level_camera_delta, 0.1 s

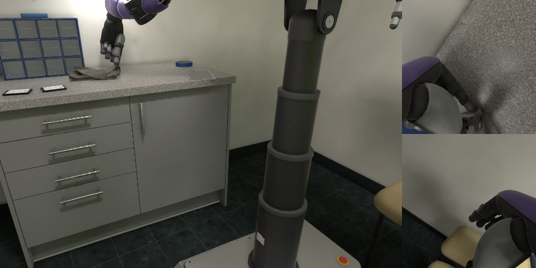R 846 33 1242, 0 100 0, 89 0 46, 168, tips 26 -19 216, 37 182 218, 7 183 219, -22 184 213, -49 181 180. L -496 268 1700, 3 78 -62, 32 -60 -74, 4, tips 26 -61 217, 27 -106 221, 11 -76 124, -18 -70 113, -38 -69 99. Camera 1231, 0 39 92, 100 0 0

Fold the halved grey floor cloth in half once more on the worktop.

R500500499500500500500t500500500m500500500l500500500 L501498497501500500501t500503500i500500499m500500504r500500502l501500503
